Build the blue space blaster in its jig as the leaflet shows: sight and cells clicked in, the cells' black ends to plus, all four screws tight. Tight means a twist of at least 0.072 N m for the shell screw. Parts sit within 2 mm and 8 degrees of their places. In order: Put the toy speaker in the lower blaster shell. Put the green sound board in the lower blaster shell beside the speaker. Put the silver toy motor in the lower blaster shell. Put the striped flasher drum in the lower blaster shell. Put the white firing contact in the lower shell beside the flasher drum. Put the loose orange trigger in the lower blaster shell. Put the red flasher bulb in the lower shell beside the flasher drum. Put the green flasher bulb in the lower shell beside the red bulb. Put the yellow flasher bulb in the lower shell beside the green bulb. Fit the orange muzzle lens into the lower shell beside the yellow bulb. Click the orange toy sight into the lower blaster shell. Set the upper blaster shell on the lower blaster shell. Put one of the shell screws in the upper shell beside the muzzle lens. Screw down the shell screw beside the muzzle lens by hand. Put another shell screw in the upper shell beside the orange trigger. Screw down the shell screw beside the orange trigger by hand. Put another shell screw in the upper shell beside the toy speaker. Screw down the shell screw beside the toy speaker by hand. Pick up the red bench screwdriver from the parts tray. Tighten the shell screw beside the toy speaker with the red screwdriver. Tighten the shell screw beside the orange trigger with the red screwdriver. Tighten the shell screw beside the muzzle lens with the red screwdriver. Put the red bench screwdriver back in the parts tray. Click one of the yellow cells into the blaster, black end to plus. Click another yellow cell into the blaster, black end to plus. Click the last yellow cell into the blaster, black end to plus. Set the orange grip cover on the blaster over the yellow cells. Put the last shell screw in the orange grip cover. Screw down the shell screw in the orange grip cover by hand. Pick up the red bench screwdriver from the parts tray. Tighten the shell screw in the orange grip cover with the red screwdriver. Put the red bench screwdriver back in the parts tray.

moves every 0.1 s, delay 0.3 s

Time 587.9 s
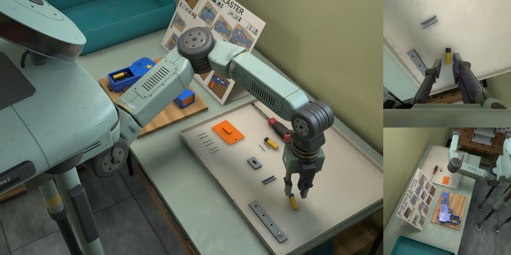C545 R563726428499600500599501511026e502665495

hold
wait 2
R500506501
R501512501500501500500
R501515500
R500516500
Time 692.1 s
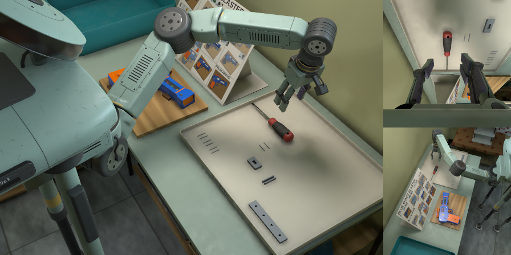C545 R566703489488597521413500451060e487654501

done
